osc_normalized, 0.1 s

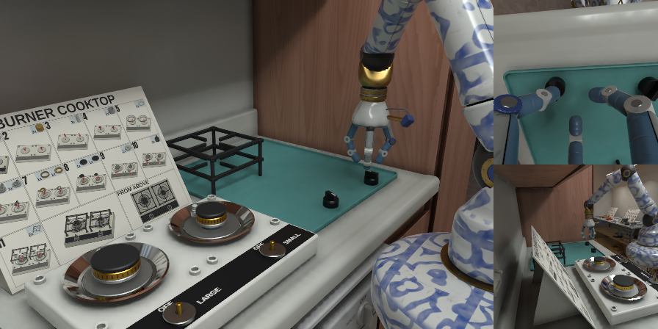R 408 -255 79, 0 1 -100, 56 83 1, 41, tips 0 -31 146, 24 14 146, -24 14 146. Base. Camera -45 715 472, 61 -71 -36, -76 -65 -2

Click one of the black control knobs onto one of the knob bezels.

[0.005, -0.058, -0.040, -0.003, 0.005, 0.022, 0.33, 0.000, 0.000, 0.000, 0.000, 0.000, 0.000, 0.000, 0.000, 0.000, 0.000, 0.000, 0.000]
